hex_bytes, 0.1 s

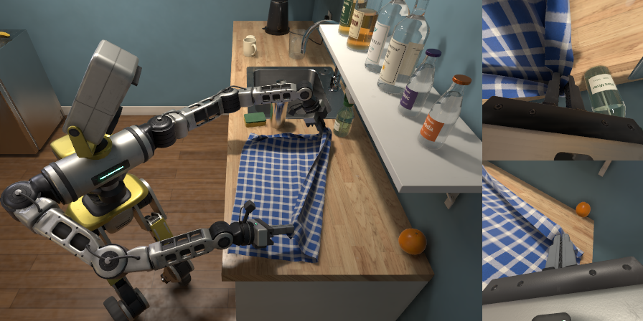R 144 787 555, 95 19 24, 31 -58 -75, 2. L 341 796 1048, 49 87 -5, 45 -20 87, 12. Camera 1775, 0 68 74, 100 0 0

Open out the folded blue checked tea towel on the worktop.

7AF78480384D7C48BEFFF8128138917CE80E81CF15
